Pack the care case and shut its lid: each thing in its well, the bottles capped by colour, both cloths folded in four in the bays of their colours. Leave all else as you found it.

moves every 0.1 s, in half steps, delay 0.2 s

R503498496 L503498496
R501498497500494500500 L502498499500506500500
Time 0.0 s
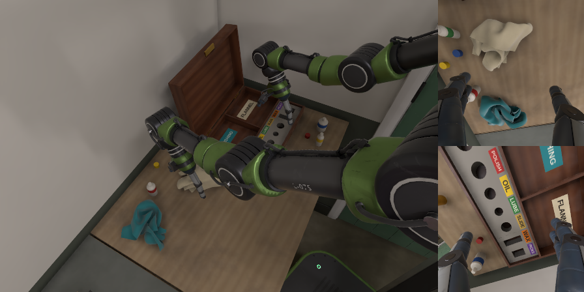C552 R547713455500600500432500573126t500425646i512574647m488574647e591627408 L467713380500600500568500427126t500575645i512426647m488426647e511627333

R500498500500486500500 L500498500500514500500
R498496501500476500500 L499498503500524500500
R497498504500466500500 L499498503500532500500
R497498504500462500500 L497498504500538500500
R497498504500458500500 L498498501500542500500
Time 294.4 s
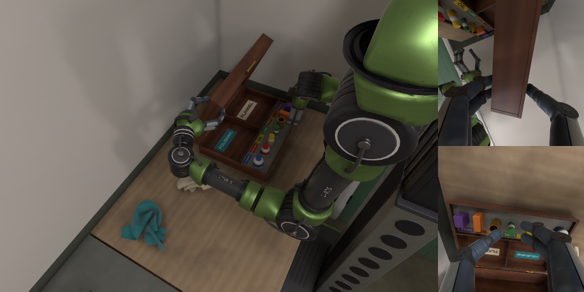C552 R561706441490599506472503404030t500476646i512523647m488523647e647666421 L490673424561515578430462561043t500531645i512470646m488471646e544673330

L455488522487502479500
L454490521487502479500
L453492521487502479500
L453494521487502479500
L453496521487502479500
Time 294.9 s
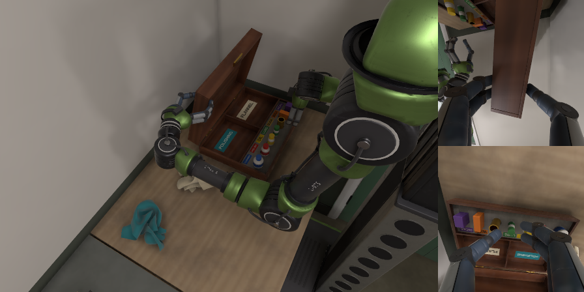C552 R561706441490599506472503404030t500476646i512523647m488523647e647666421 L481671429563512577426478564043t500531645i512470646m488471646e534671335

L454498521487502479500
L454500521487502479500
L454502521487502479500
L458502519488502481500
L463504516490502485500
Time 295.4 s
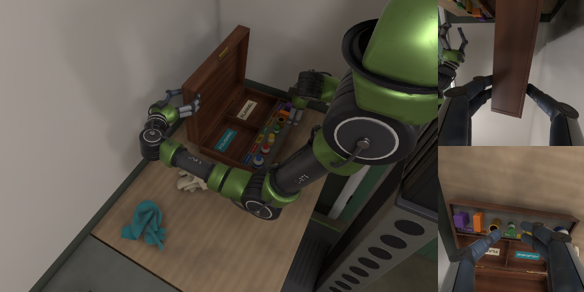C552 R561706441490599506472503404030t500476646i512523647m488523647e647666421 L470670435565508576424498565043t500531645i512470646m488471646e523668341

L472502512494502487500
L480502505496502491500
L489500501
hold
hold
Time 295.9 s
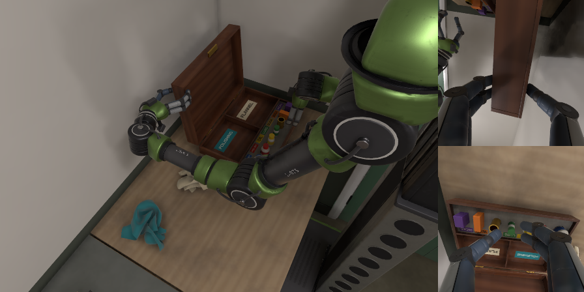C552 R561706441490599506472503404030t500476646i512523647m488523647e647666421 L463671440566506575425511565043t500531645i512470646m488471646e515663345

hold
L500498496502500499500t500496499i500505499m500504499
Lt500499500i500500501m500500501
Lt500501500i500498500m500498500
Lt500502500i500497500m500497500
Lt500504500i500496499m500496499
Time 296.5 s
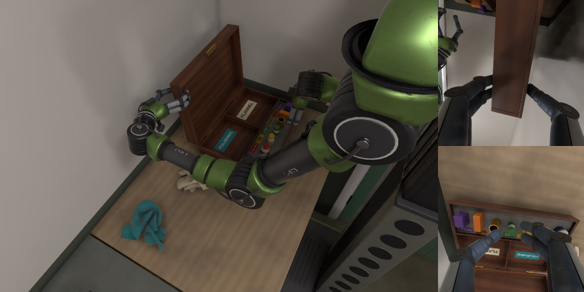C552 R561706441490599506472503404030t500476646i512523647m488523647e647666421 L462671440565505575425513565045t500532645i512469646m488471646e514663346

Lt500508500i500492500m500492500
Lt500514500i500488500m500486500
Lt500511500
Lt500506500i500493500
Li500497500
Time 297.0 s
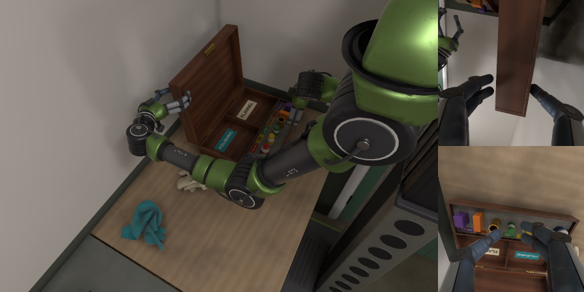C552 R561706441490599506472503404030t500476646i512523647m488523647e647666421 L461671440566505575425512565063t500541645i512461647m488461646e514663346

hold
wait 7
L503496496
hold
hold
hold
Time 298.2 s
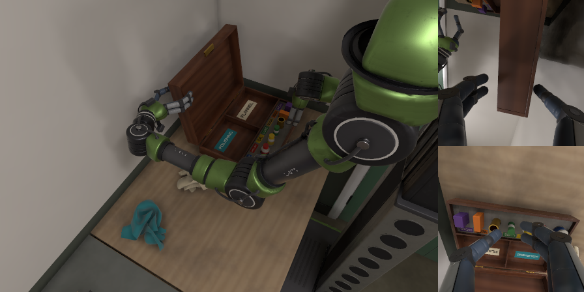C552 R561706441490599506472503404030t500476646i512523647m488523647e647666421 L461671440566505575425512565075t500547645i512455647m488454646e514663346

L490498485
L478496469
L464496451500498500500
L462498438500494500500
L477502436500486500500
L498506438500476500500
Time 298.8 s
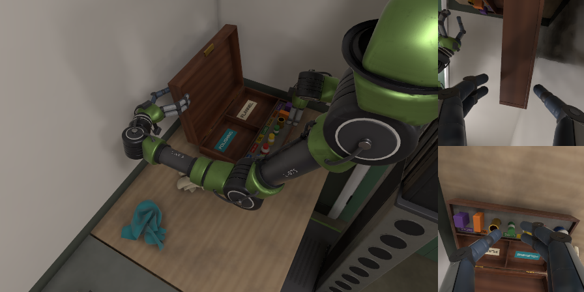C552 R561706441490599506472503404030t500476646i512523647m488523647e647666421 L458671435566505575425512565075t500547645i512455647m488454646e512662344

L517508445500470500500
L527508446500468500500
L528508448500466500500
L528510448500466500500
R502500499 L529510450500464500500
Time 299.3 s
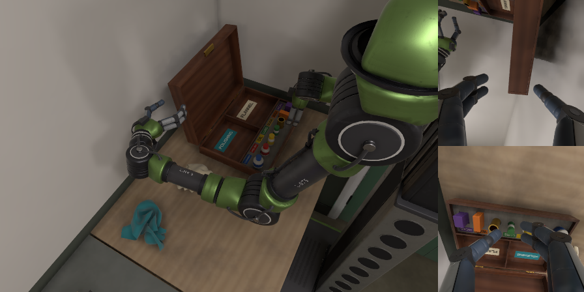C552 R561706441490599506472503404030t500476646i512523647m488523647e647666421 L457672423552505585415513551075t500547645i512455647m488454646e523669336

L528510448502464499500
L529510450502466499500
L529510450502466499500
L529512450500466500500
L529512450500464500500
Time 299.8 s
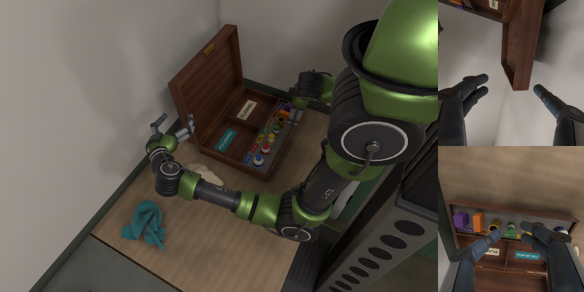C552 R561706441490599506472503404030t500476646i512523647m488523647e647666421 L461674413530505595405513529075t500547645i512454647m488454646e545674327

L529512450500466500500
L529510450502466499500
L526508454502468499500
L523506457502472499500
L519506466500478500500
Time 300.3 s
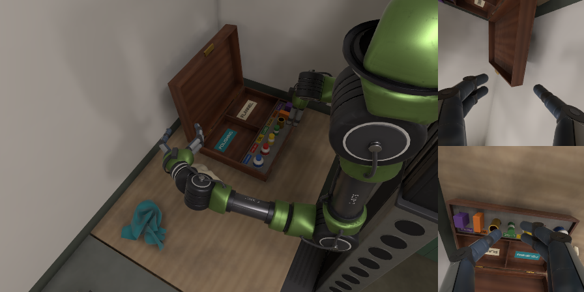C552 R561706441490599506472503404030t500476646i512523647m488523647e647666421 L467677401502506600401513501075t500547645i512454647m488454646e566673321

L513506476500484500500
L507502487500490500500
hold
L502500499
hold
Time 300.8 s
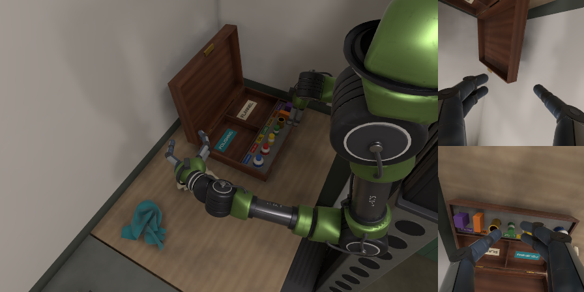C552 R561706441490599506472503404030t500476646i512523647m488523647e647666421 L470679394486505599402513485075t500547645i512454647m488454646e578671318

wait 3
L500500500
hold
hold
B498503500
B493513500
B486527500
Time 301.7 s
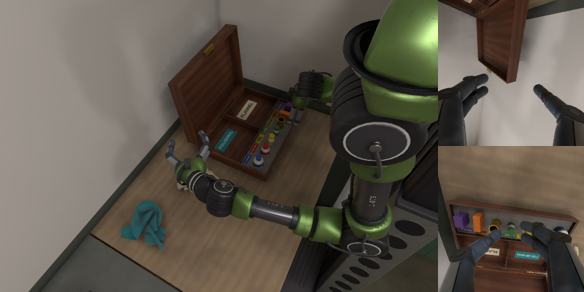C552 R561706441490599506472503404030t500476646i512523647m488523647e647666421 L470679394485505599402513484075t500547645i512454647m488454646e578670318

B480539499
R499494485503500501500 B475547499
B473551499
B473551500
B477545500
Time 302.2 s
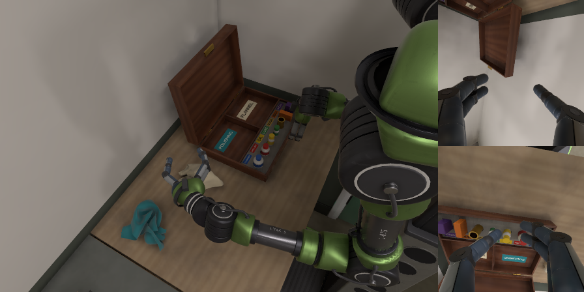C552 R561706420489599506472503404030t500476646i512523647m488523647e647666404 L469679374485505599402513485075t500547645i512454647m488454646e577670301

B482535500
B489522499
B495509499
hold
hold
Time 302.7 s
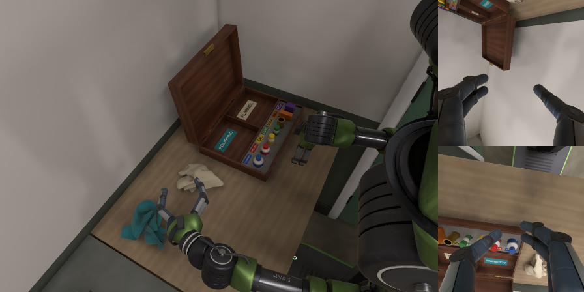C552 R560706398489599507472504404030t500476646i512523647m488523647e646666379 L468679352485505599402513485075t500547645i512454647m488454646e576670276

hold
hold
hold
hold
hold
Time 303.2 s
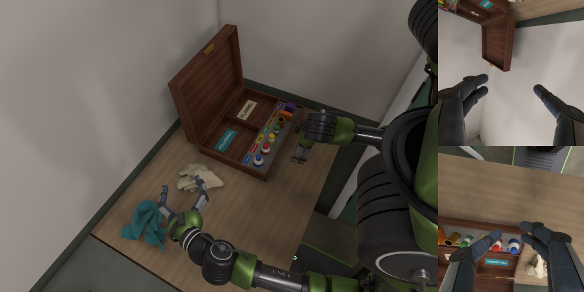C552 R560706400489599506472503404030t500476646i512523647m488523647e646666379 L468679354485505599402513485075t500547645i512454647m488454646e576670276

hold
hold
hold
L504500503502502499500
L506500508505502497500
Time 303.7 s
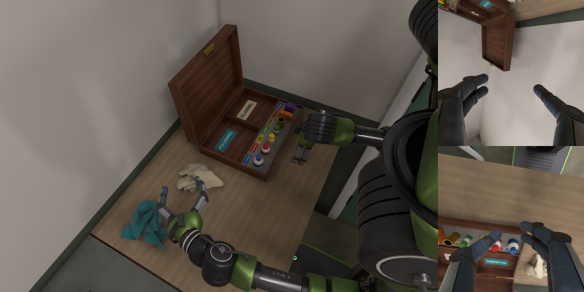C552 R560706399489599506472503404030t500476646i512523647m488523647e646666379 L468679353485505599402513485075t500547645i512454647m488454646e576670276

L510500515509504496500
L515500521513506494500
L521500528515508490500
L524502535519510488500
L529502539521512485500
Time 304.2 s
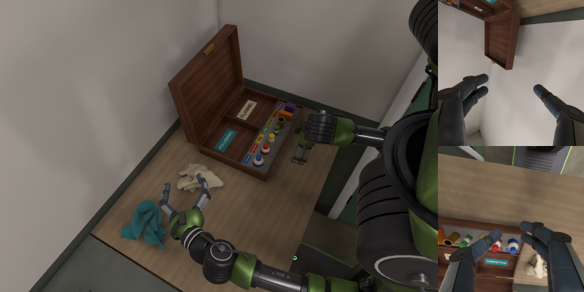C552 R560706399489599506472503404030t500476646i512523647m488523647e646666379 L470679356488500599402517488075t500547645i512454647m488454646e576671276

L532504542524512481500
L536504545527512478500
L538508548530512474500
L540510549530514471500
L543516550532514466500
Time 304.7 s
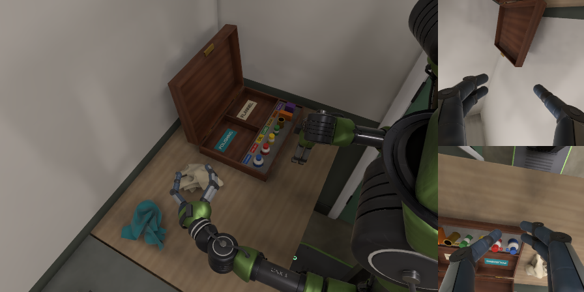C552 R560706399489599506472503404030t500476646i512523647m488523647e646666379 L477679365496484599405531501075t500547645i512454647m488454646e573671273

L545522549530514462500
L546530547530512456500
L547536546528510453500
L546546544526510449500
L548556543522508446500
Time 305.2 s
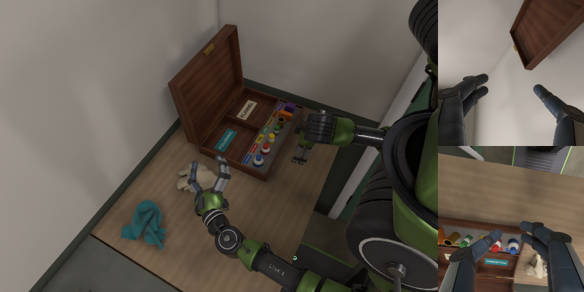C552 R560706399489599506472503404030t500476646i512523647m488523647e646666379 L486683376497462592418554519075t500547645i512454647m488454646e569672271

L545568540517506445500
L532576538507500447500
L504580536494490456500
L470578535474480475500
L442570531455476491500
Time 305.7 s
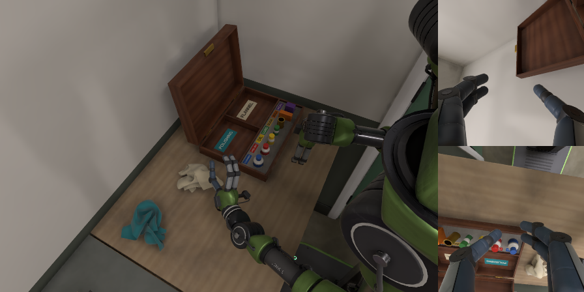C552 R560706399489599506472503404030t500476646i512523647m488523647e646666379 L494697385482454587446578530076t500547645i512454647m488454646e563672270

L429562524443480502500
L433558518436488503500
L452556515434502497500
L473552513436514492500
L497544513440528487500
